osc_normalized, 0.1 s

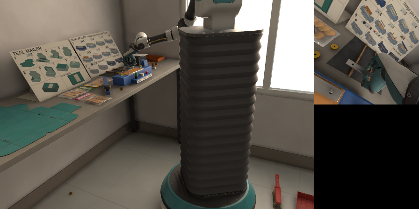R 408 -577 830, 1 0 -100, 82 -57 1, 6, tips 18 31 107, 18 60 109, 7 44 64, -10 42 58, -22 41 52. Base. Camera 395 1231 1277, -9 -92 -38, -99 11 -5

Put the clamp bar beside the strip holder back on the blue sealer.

[0.002, 0.000, 0.062, 0.000, 0.000, 0.000, 1.00, 0.000, 0.000, 0.000, 0.000, 0.000, 0.000, 0.000, 0.000, 0.000, 0.000, 0.000, 0.000, 0.000, 0.000, 0.000, 0.000, 0.000, 0.000]
